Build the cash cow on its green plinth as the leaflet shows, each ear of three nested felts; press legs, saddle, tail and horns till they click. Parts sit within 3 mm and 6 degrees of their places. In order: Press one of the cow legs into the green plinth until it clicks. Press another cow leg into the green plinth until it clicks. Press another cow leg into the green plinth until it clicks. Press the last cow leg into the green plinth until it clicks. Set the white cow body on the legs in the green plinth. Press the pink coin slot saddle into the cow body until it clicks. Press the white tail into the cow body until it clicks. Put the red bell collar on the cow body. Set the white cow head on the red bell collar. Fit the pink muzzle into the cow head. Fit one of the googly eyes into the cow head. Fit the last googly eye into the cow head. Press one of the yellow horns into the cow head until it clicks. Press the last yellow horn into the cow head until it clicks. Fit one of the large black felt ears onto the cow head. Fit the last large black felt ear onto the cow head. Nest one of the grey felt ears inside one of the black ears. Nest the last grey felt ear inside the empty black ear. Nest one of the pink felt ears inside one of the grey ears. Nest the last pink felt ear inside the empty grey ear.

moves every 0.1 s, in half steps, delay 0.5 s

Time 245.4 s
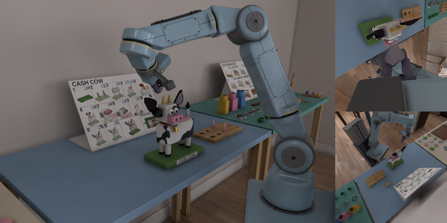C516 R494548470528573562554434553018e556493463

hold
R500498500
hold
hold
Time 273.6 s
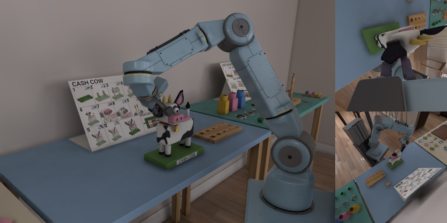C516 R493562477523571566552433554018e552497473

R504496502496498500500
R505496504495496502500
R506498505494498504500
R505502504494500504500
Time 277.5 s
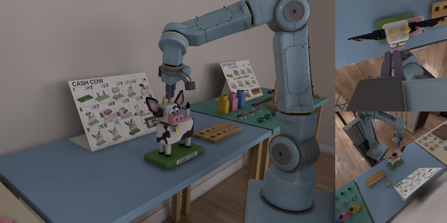C516 R505551481487595528566487574005e589483456

R533502535464500532500
R535504538463498534500
R539510544461498533500
R536516547464500530500
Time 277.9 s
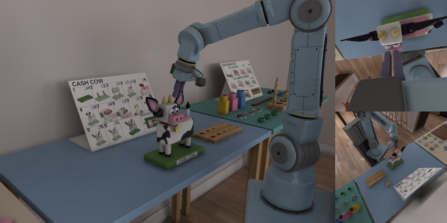C516 R511551487466594505566520573005e596482446

R509522533478500519500
R481524513492498507500
R470524504
R474520504500500500500
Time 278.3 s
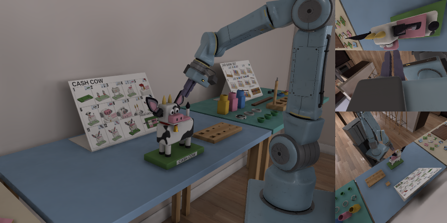C516 R519553496445581480557554562005e598482448

R485510500
hold
hold
hold
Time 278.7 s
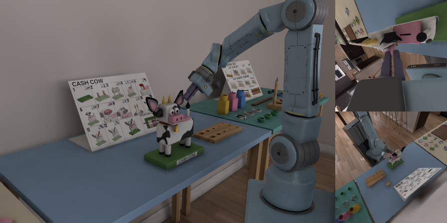C516 R516557499440576474553562559005e595482457

hold
hold
hold
hold
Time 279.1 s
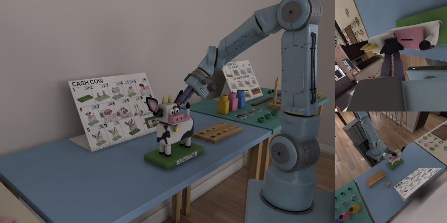C516 R514558499440576474553562558005e594483459

hold
R497506501497500503500
R495510502496500505500
R494510504496500505500
R495508502497500503500
R494504499501500498500
R495502496504500495500
R498500495506500496500
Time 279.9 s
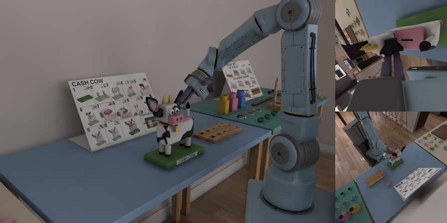C516 R514560500439574473552564557005e593483460

R499502497503502497500
R498502499
R498502499
R500502500
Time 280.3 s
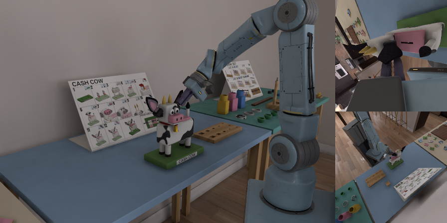C516 R513561499439575474552563558005e592483461

hold
hold
hold
hold
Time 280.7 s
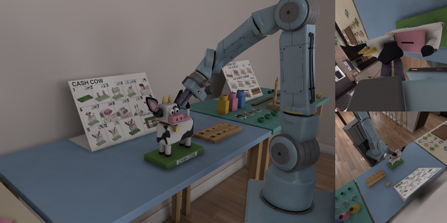C516 R512561499440576475553562558005e593483460

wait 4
R500500500
hold
hold
R499498502
R504496502
R513488501
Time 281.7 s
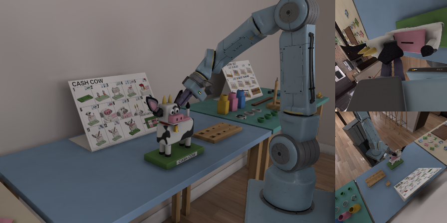C516 R513561499440576475553562558005e593483460

R523476502
R539458500502498496500
R548446495504498491495
R522460475513496471500
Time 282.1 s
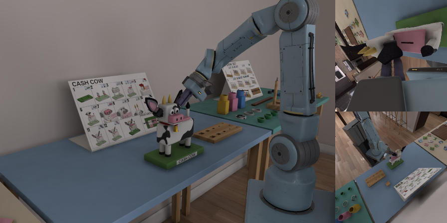C516 R513561499440576475553562558005e593483460

R487484457522494451505
R471500452526492444500
R474506455526492444500
R473516462523492449500
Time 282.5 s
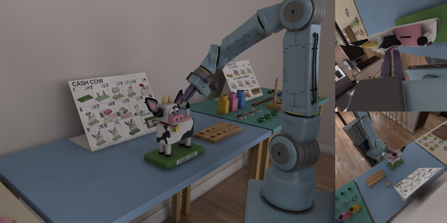C516 R519554499441577475554560559005e597482452

R472524465519494458495
R474528480512496473500
R478530499505498489500
R490522508
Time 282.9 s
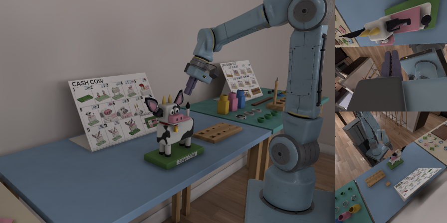C516 R518550491473596487567528569005e595482452

hold
R500500500
hold
hold
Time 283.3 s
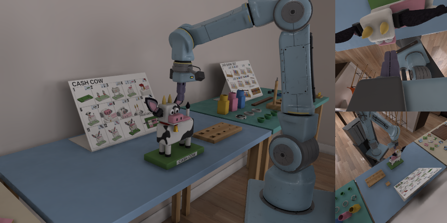C516 R512557485500600499568501573000e586483461

hold
hold
hold
hold
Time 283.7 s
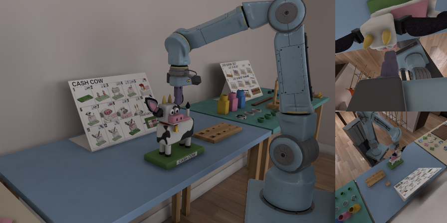C516 R511558486500600499568501573000e586484461

R500502500
R497512501501498498500
R496520500
R496514500
R500506500
hold
R500504500
hold
R500504500
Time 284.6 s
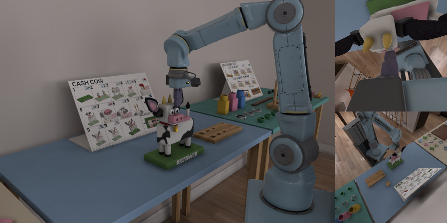C516 R511560486501600499567500574000e584484463

hold
hold
hold
R501502503
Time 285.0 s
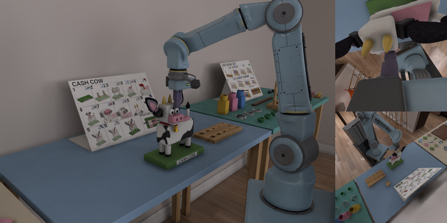C516 R511561486500600499567500574000e584484463

hold
R503502503
hold
hold
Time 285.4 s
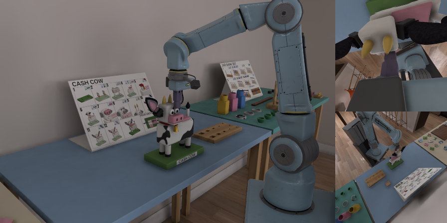C516 R511561486500600499567500574000e584484463

hold
R500500500
R500496500
R499494497
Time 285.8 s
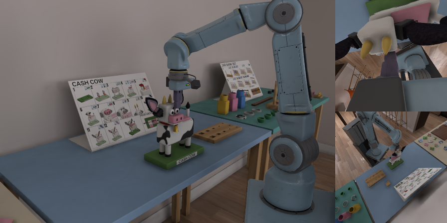C516 R511561487500600499567500574000e584484463

R490496489
R480498480
R479500478
R481502478
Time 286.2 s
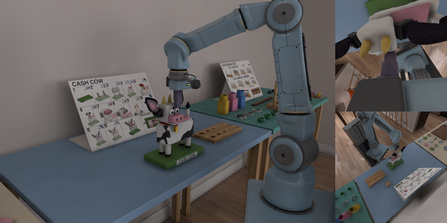C516 R511561487500600499567500574000e584484463

R488502488
hold
R500502500
R500504500
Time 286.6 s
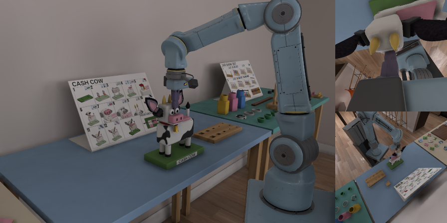C516 R508560483501600499567500574000e583484463

R500504500
R500504500
hold
hold
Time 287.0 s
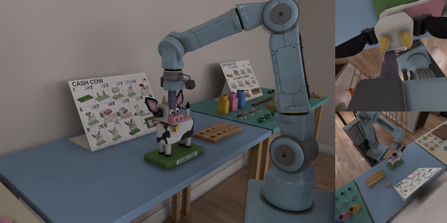C516 R506561481500600499567500574000e582485464

R502502501
R503502503
hold
hold
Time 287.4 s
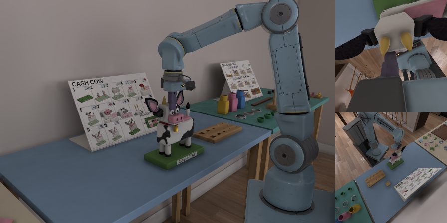C516 R506561481500600499567500574000e582485464

R502502501
hold
hold
R500500500
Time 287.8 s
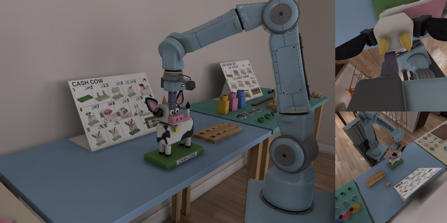C516 R507561482500600499567500574000e582485464

R500496500
R500494500
hold
hold
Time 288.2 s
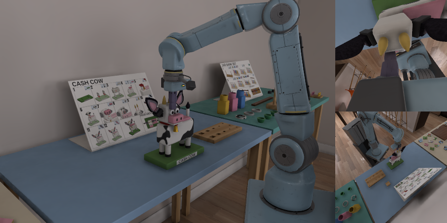C516 R507561482500600499567500574000e582485464

hold
R500498500
hold
hold
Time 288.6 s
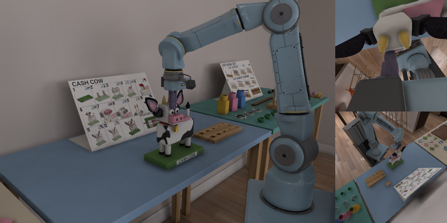C516 R507560482501600499567500574000e582485463

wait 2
R498502499501500498500
hold
R499502497
hold
R498502499
R500504500
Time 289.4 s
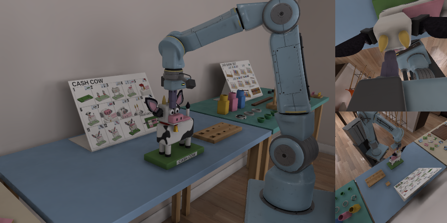C516 R507560482501600499567500574000e582485464

R500504500
R500504500
hold
hold
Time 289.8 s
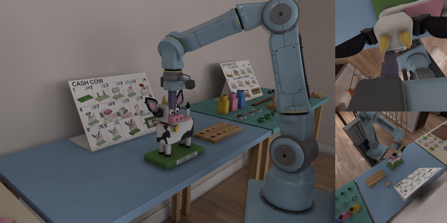C516 R506560482501600499567500574000e581485464

hold
R502502501
R503502503
R503502503
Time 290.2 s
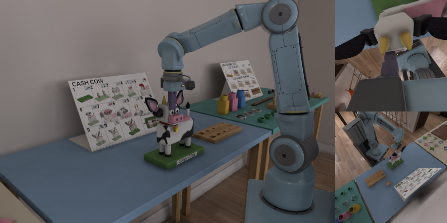C516 R506561482501600499567500574000e581485464

hold
hold
R500500500
R500498500
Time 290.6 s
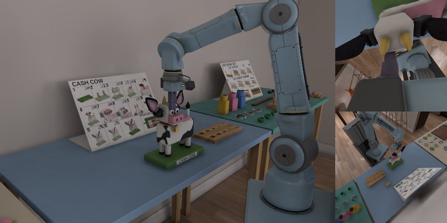C516 R507561482501600499567500574000e582485464

R500496500
R500494500
R500494500
hold
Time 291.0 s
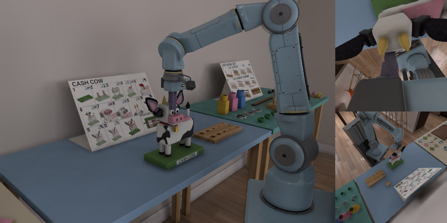C516 R507561482501600499567500574000e582485464

hold
hold
hold
hold
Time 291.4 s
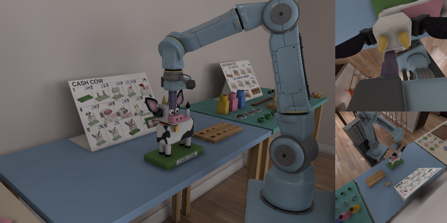C516 R507560482501600499567500574000e582485464

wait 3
R498502499
R497504497
hold
hold
R500502500
R500504500
R500506500
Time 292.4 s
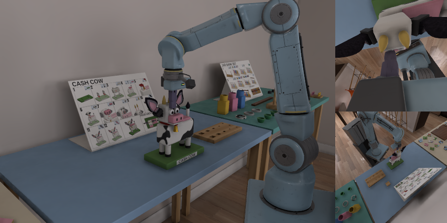C516 R507560482501600499567500574000e582485464

R500506500
hold
hold
R501504503
hold
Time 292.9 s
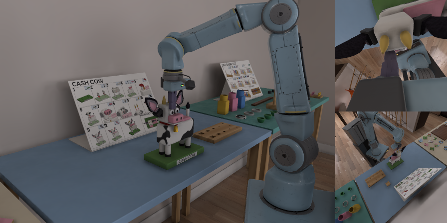C516 R507561481501600499567500574000e581485464

R503504503
hold
hold
hold
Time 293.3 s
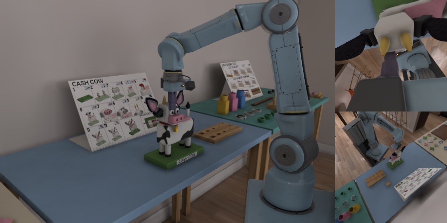C516 R507561481501600499567500574000e581485464

R500500500
R500498500
R500496500
R500494500
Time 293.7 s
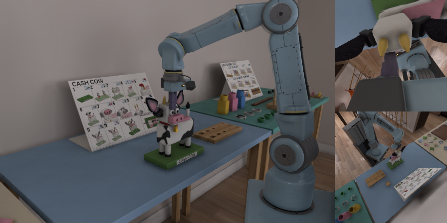C516 R507561482501600499567500574000e582485464

hold
hold
hold
hold
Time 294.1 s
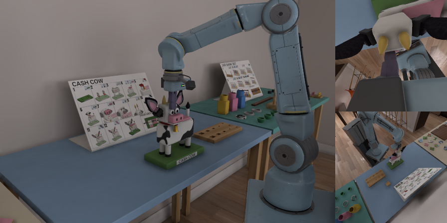C516 R507561482501600499567500574000e582485464

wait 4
R498500499
R496502498
R498504499
R500504500
R500504500
R500504500
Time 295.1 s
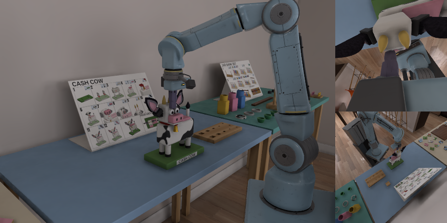C516 R507560482501600499567500574000e582485464

R500504500
hold
hold
R502502501
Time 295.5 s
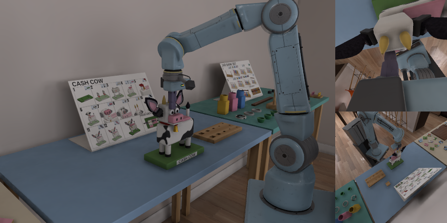C516 R506561482501600499567500574000e581485464

R503502503
hold
hold
hold
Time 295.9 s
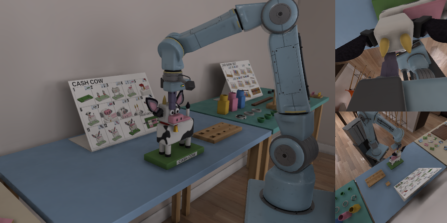C516 R506561482501600499567500574000e581485464

hold
hold
hold
hold
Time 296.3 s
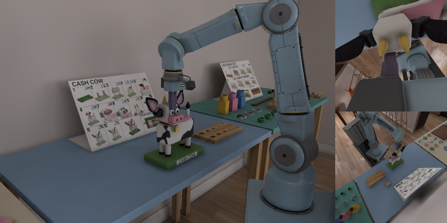C516 R507561482501600499567500574000e582485464

hold
hold
hold
R502502501
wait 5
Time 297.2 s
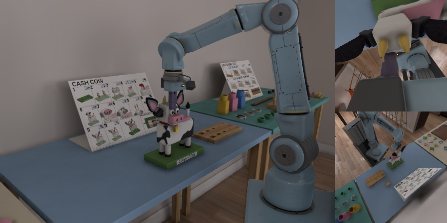C516 R507561482501600499567500574000e582485464

R500500500
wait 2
R500500500
R500498500
hold
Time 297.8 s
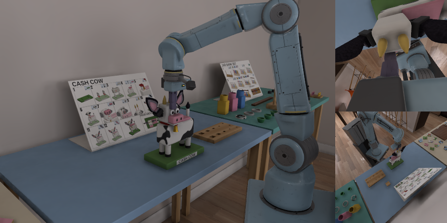C516 R507561482501600499567500574000e582485464

R500496500
hold
R500498500
hold
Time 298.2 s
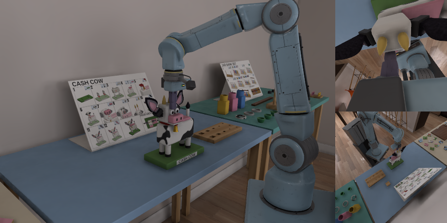C516 R507561482501600499567500574000e582485464

hold
hold
hold
hold
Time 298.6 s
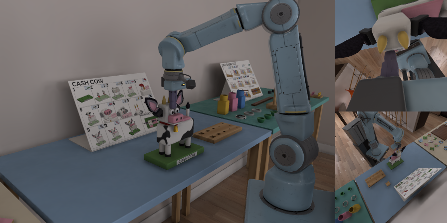C516 R507560482501600499567500574000e582485464

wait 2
R503478497
R508452493
R515430487
R519422482
R520434480
R519454482499500502540
R511476490499500502540
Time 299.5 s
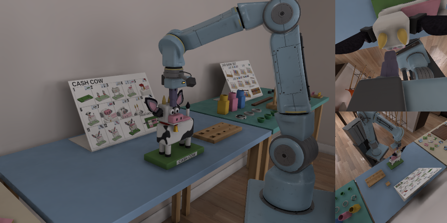C516 R508555481501600499567500574000e584484462

R503492497500500500540
R497500501501500498540
R500500500500500500529
hold
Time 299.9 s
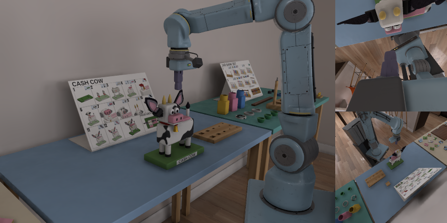C516 R512540477500600499567500574002e590483455

hold
hold
hold
hold
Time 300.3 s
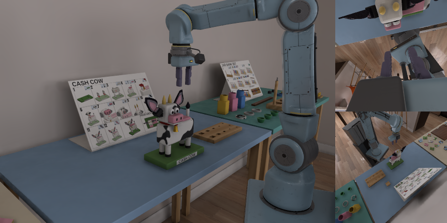C516 R512540477500600500567500574050e590483455

hold
hold
hold
hold
